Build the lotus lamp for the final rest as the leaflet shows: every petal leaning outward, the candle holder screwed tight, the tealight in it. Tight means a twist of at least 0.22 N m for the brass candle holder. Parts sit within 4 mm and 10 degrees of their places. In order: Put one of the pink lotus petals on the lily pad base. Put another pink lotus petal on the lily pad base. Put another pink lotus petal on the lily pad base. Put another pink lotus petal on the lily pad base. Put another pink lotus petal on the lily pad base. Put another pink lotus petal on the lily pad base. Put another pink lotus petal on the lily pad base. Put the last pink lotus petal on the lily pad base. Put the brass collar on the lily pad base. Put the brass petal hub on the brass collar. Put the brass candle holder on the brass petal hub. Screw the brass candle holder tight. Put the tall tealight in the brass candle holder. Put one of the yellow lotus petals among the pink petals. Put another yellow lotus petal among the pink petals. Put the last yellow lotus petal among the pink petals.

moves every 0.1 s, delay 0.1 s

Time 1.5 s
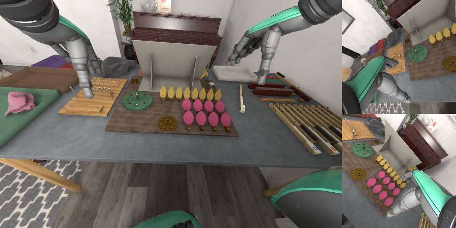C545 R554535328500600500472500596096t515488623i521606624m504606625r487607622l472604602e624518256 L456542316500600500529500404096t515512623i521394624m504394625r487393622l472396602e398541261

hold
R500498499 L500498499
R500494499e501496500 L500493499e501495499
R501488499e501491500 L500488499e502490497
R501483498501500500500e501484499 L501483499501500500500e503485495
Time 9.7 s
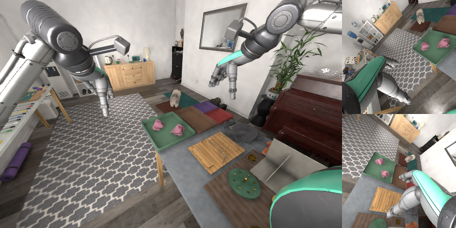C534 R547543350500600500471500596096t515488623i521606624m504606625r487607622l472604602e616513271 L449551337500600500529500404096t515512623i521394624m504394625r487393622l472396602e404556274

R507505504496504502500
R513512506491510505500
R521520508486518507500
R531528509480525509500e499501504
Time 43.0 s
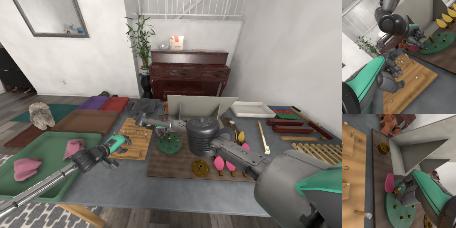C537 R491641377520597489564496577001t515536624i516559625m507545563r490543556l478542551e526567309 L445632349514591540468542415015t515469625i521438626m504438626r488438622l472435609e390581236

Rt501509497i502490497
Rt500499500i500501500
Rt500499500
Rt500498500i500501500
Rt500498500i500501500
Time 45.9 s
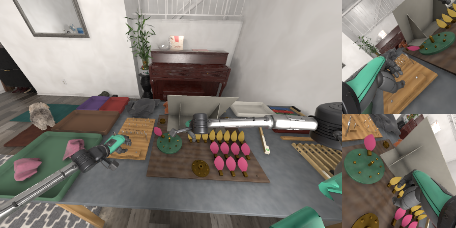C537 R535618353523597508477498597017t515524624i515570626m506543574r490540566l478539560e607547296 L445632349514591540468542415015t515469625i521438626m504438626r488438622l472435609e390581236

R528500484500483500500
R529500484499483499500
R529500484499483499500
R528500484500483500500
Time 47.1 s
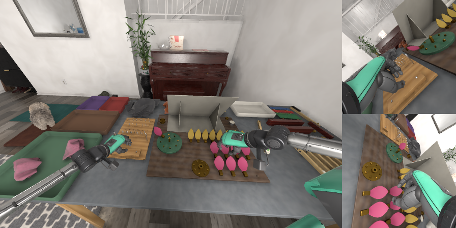C537 R571618332513597522416499554017t515524624i515570626m506543574r490540566l478539560e626537245 L445632349514591540468542415015t515469625i521438626m504438626r488438622l472435609e390581236

R530502486499483499500e500500478
R530507484499482500500
R530513483500482500500
R530516484500482500500
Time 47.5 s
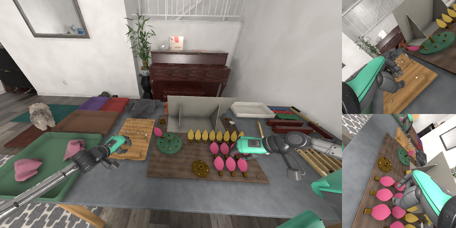C537 R584621326508597525405500531017t515524624i515570626m506543574r490540566l478539560e626540237 L445633349514591540468542415015t515469625i521438626m504438626r488438622l472435609e390582237

R528519485500483500500
R525522486500484500500
R521526487500486499500
R514532491500491499500
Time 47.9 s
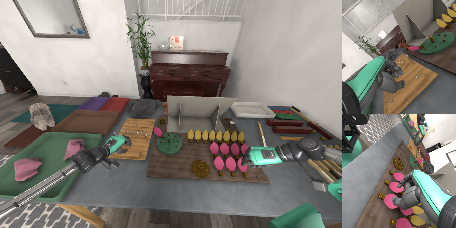C537 R593629320502596526401499510017t515524624i515570626m506543574r490540566l478539560e626543235 L445633349514591540468542415015t515469625i521438626m504438626r488438622l472435609e390582237

R506535495
R501529498
R500518500
R500508500
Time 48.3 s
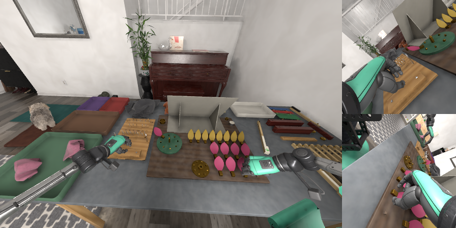C537 R596643318501596526400500505017t515524624i515570626m506543574r490540566l478539560e626547241 L445633349514591540468542415015t515469625i521438626m504438626r488438622l472435609e390582237

R500502499
hold
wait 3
R499500501
hold
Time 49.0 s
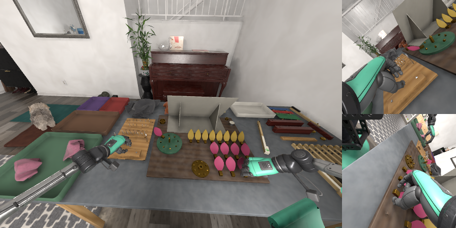C537 R596644318501596526400500505017t515524624i515570626m506543574r490540566l478539560e626547241 L445633349514591540468542415015t515469625i521438626m504438626r488438622l472435609e390582237

hold
hold
R499501502
R499503503
R500504503
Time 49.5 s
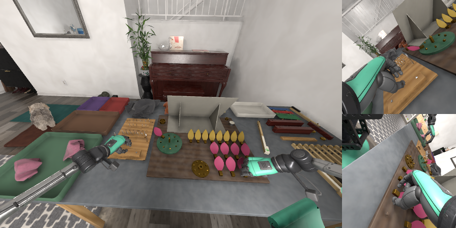C537 R595644319501596526400500505017t515524624i515570626m506543574r490540566l478539560e626547242 L445633349514591540468542415015t515469625i521438626m504438626r488438622l472435609e390582237

R500504502
R500502501
hold
hold
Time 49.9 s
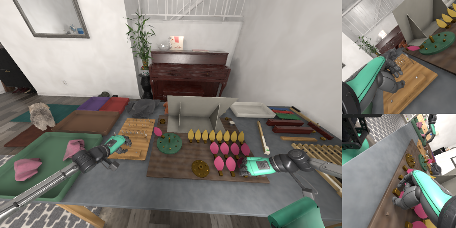C537 R595646320501596526400500505017t515524624i515570626m506543574r490540566l478539560e626548244 L445633349514591540468542415015t515469625i521438626m504438626r488438622l472435609e390582237

Rt500503500i500496500
Rt500505500i500494500
R500500500i500494500
Rt500505500i501494500
Rt500504500i501494500
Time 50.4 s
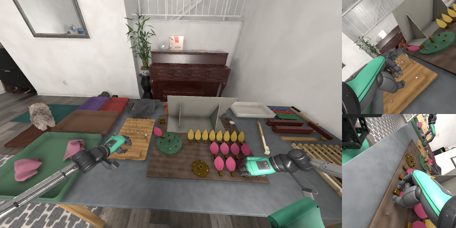C537 R595646320501596526400500505009t515529624i515563626m506543574r490540566l478539560e626548244 L445633349514591540468542415015t515469625i521438626m504438626r488438622l472435609e390582237

Rt500504500i501494500
Rt500504500i500494500
Rt500505500i500499500
Rt501512496i502486495m500500499r500500499l501500499
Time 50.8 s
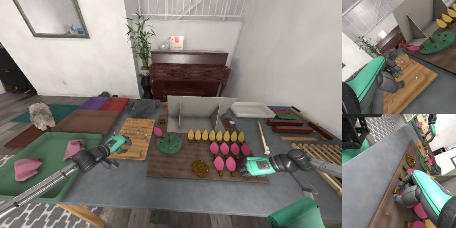C537 R595646320501596526400500505004t515532625i515559626m506543574r490540566l478539560e626548244 L445633349514591540468542415015t515469625i521438626m504438626r488438622l472435609e390582237

Rt503525489i505474487m500500497r500500497l501500497
Rt504534483i507464480
Ri507466480m500500497r500500497l501500497
Rt504534484i507465481m500500497r500500497l501500497
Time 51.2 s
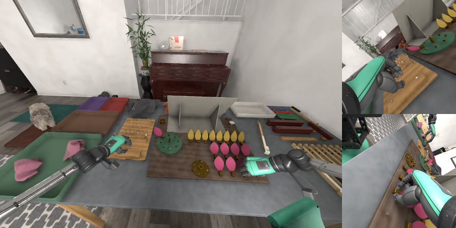C537 R595646320501596526400500505001t515534624i516558626m506544572r490540563l479539557e626548244 L445633349514591540468542415015t515469625i521438626m504438626r488438622l472435609e390582237

Rm500500497
Rm500500497r500500497l500500498
Ri507465480m500500497l500500498
Rm500500497r500501497l500501498
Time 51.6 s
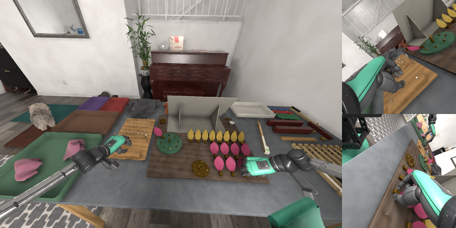C537 R595646320501596526400500505001t515535624i516558626m507544568r490540560l479539554e626548244 L445633349514591540468542415015t515469625i521438626m504438626r488438622l472435609e390582237

hold
Rm500500497r500501498l500501499
hold
hold
R501491500m500501498r500501499l500501499
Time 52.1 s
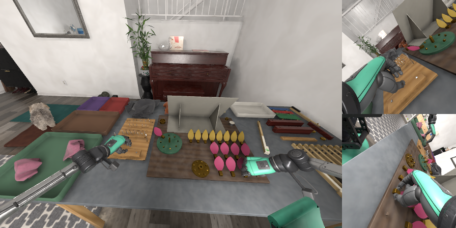C537 R595646320501596526400500505001t515535624i516558626m507544564r490541557l479540552e626548244 L445633349514591540468542415015t515469625i521438626m504438626r488438622l472435609e390582237

R501481500
R498469500
R492461502
R484461508
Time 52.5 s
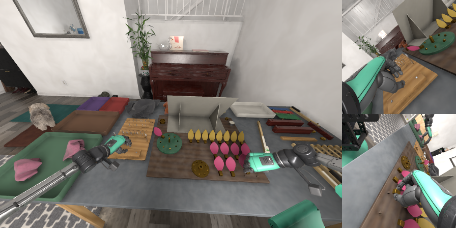C537 R595636320501596527400500505001t514535624i516558626m507545562r490542556l478541551e626546240 L445633349514591540468542415015t515469625i521438626m504438626r488438622l472435609e390582237

R478465514499499500500e500498503
R473468517e501499509
R471471518500499500500
R468477521501498501500
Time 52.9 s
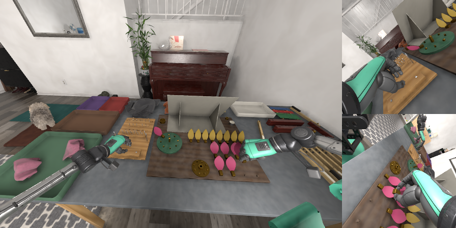C537 R585621326501597526400500504001t514535624i516558626m507545562r490542556l478541551e626544240 L445633349514591540468542415015t515469625i521438626m504438626r488438622l472435609e390582236

R465489522t507533483r499501499l500501500
R463495525500499500500
R461498526500499500500
R461500526500498501500
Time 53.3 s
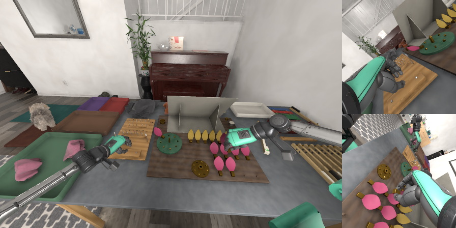C537 R569616336500597526400500501001t515535624i516558626m507545562r489543556l478542551e626543253 L445633349514591540468542415015t515469625i521438626m504438626r488438622l472435609e390582237

R460500526
R460499526501499500500
R460498525501498500500
R461498525
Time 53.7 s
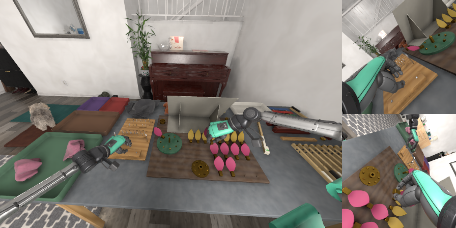C537 R550616349499597526400499499001t515535624i516558626m507545562r489543556l478542551e620544276 L445633349514591540468542415015t515469625i521438626m504438626r488438622l472435609e390582237

R462499526501499500500
R463499527501499501500
R463500526501498501500
R462501525
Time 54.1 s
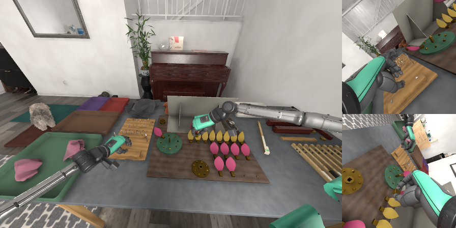C537 R536616360498597526400499497001t515535624i516558626m507545562r489543556l478542551e613545288 L445633349514591540468542415015t515469625i521438626m504438626r488438622l472435609e390582237

R461500525501499500500
R462500525501499500500e468501531
R464502525500498500500e466501528
R465508523
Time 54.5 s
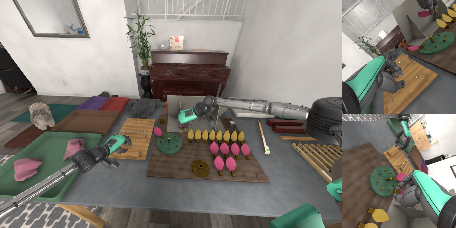C537 R519616370498597526400499495001t515535623i516558626m507545562r489543556l478542551e600545302 L445632349514591540468542415015t515469625i521438626m504438626r488438622l472435609e390581236

R464515521501499501500
R468523518501499501500
R472525517501499500500
R481530511501499500500
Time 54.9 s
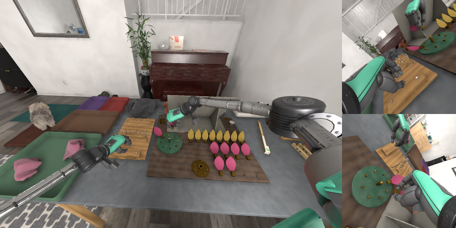C537 R504624380496597525400498493001t515535623i516558626m507545562r489543556l478542551e584550312 L445632349514591540468542415015t515469625i521438626m504438626r488438622l472435609e390581236

R489534505
R497528501e489513501
R500517500
R501507500
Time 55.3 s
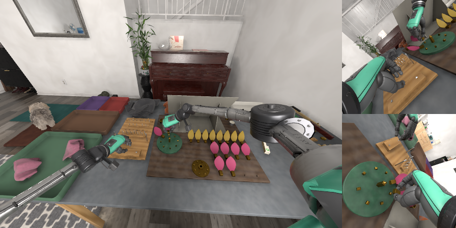C537 R500636382496597526400498492001t515535623i516558626m507545562r489543556l478542551e574558314 L445632349514591540468542415015t515469625i521438626m504438626r488438622l472435609e390581236

Rt507533484i507465480
hold
hold
R501501500501501501500
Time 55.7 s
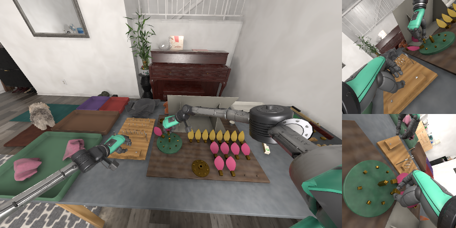C537 R500637382496596526400498492001t516535624i516558626m507545562r489543556l478542551e574559314 L445632349514591540468542415015t515469625i521438626m504438626r488438622l472435609e390581236

R502503500501503502500
R502504500501503502500
R501503500501503502500
hold
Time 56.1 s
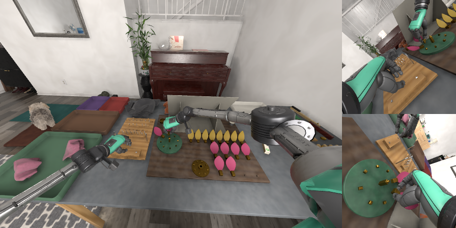C537 R500639382495596528400496496001t518535624i516557626m507545562r489543556l478542551e576560314 L445632349514591540468542415015t515469625i521438626m504438626r488438622l472435609e390581236

R500500500
hold
Rt503533484
hold
R500499500
hold
R500499501
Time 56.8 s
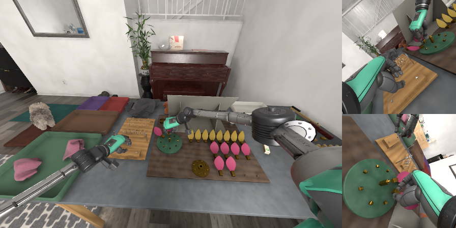C537 R500639382495596528400495497001t518535624i516557626m507545562r489543556l478542551e576560313 L445632349514591540468542415015t515469625i521438626m504438626r488438622l472435609e390581236

hold
hold
Rt502533484
hold
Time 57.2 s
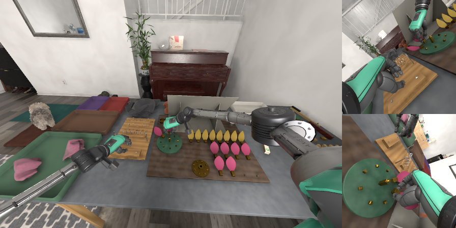C537 R500639382495596528400495497001t518535624i516557626m507545562r489543556l478542551e576560313 L445632349514591540468542415015t515469625i521438626m504438626r488438622l472435609e390581236

hold
R500500500
R501501501
R501502500
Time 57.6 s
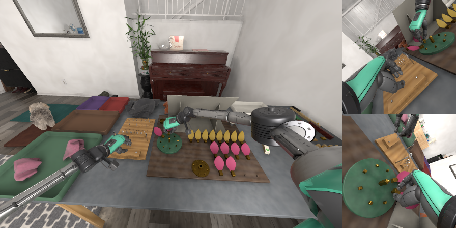C537 R500639382495596528400495497001t517535624i516558626m507545562r489543556l478542551e576560313 L445632349514591540468542415015t515469625i521438626m504438626r488438622l472435609e390581236

R501502500
R501502500
R501503500
hold
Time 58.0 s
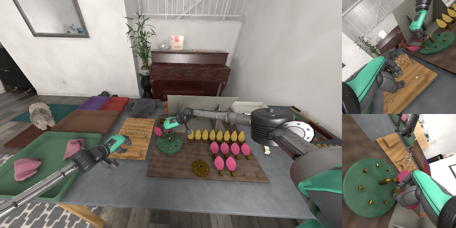C537 R500639383494596528400495497001t516535624i516558626m507545562r489543556l478542551e575561314 L445632349514591540468542415015t515469625i521438626m504438626r488438622l472435609e390581237

hold
R501502500500498499500t502532484i508464479
R501502500500496499500
R501502499500495499500
